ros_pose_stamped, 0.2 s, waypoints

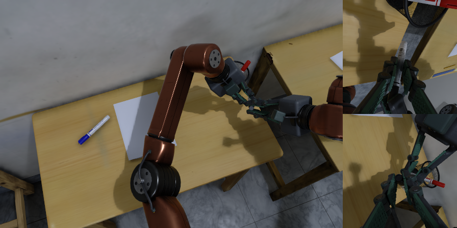R 639 -105 160, 64 28 -72, 76 -10 64, 15. L 691 -120 118, -22 -57 -79, 11 -82 56, 14. Camera 352 255 935, 41 -14 -90, -33 -94 -1
right_pose: {position: {x: 0.6391, y: -0.1046, z: 0.1604}, orientation: {x: 0.655, y: 0.656, z: 0.348, w: 0.138}}
right_gripper: {position: 0.0149}
left_pose: {position: {x: 0.6911, y: -0.1198, z: 0.1177}, orientation: {x: 0.946, y: 0.021, z: -0.124, w: 0.299}}
left_gripper: {position: 0.0140}

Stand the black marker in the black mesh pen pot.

right_pose: {position: {x: 0.6375, y: -0.1034, z: 0.1621}, orientation: {x: 0.654, y: 0.657, z: 0.349, w: 0.136}}
right_gripper: {position: 0.0003}
left_pose: {position: {x: 0.6923, y: -0.1203, z: 0.1164}, orientation: {x: 0.946, y: 0.024, z: -0.123, w: 0.299}}
left_gripper: {position: 0.0000}
